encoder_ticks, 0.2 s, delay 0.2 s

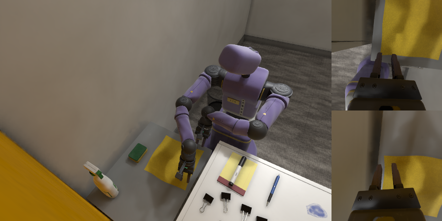R joints 100 17 -94 59 73 -60 32, 584 -65 70, 43 10 -90, 25 -97 2, 22. L joints 106 -1 -98 101 64 -89 106, 388 -84 91, 43 2 -90, 4 -100 -1, 21. Torso joints 110. Camera 894 130 970, -52 -42 -75, -54 84 -9
3188,2246,982,2721,2883,1365,2412,22,3257,2036,932,3195,2780,1034,3258,21,110

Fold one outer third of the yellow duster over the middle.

3166,2256,967,2758,2801,1419,2523,26,3212,2066,892,3201,2727,1071,3259,20,110
